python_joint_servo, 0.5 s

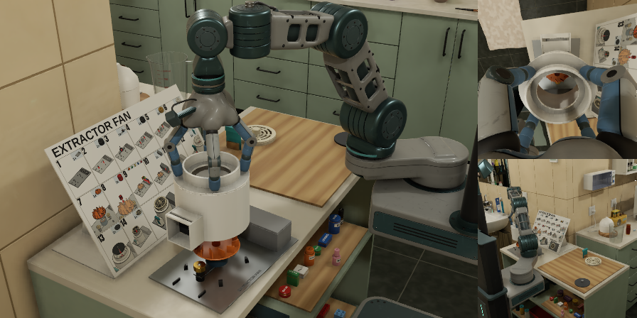R joints -36 -32 24 66 32 90 89, 385 469 249, 0 0 -100, 61 -79 0, 105, tips 0 -63 157, 63 0 157, 0 62 158, -61 0 158. Torso joints 518. Base. Camera -175 1287 797, 46 -75 -47, -86 -51 -1
arm.servo_j([-0.625, -0.565, 0.419, 1.148, 0.552, 1.571, 1.547])
arm.gripper.move(0.105)
arm.move_thumb(0.000, -0.063, 0.157)
arm.move_index(0.063, 0.000, 0.157)
arm.move_middle(0.000, 0.062, 0.158)
arm.move_ring(-0.061, 0.000, 0.158)
torso.move(0.518)
base.move(0.000, 0.000, 0.000)

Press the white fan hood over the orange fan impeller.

arm.servo_j([-0.406, -0.882, 0.563, 1.004, 0.811, 1.571, 1.385])
arm.gripper.move(0.091)
arm.move_thumb(0.000, -0.048, 0.157)
arm.move_index(0.039, 0.001, 0.154)
arm.move_middle(-0.003, 0.038, 0.155)
arm.move_ring(-0.038, 0.001, 0.155)
torso.move(0.521)
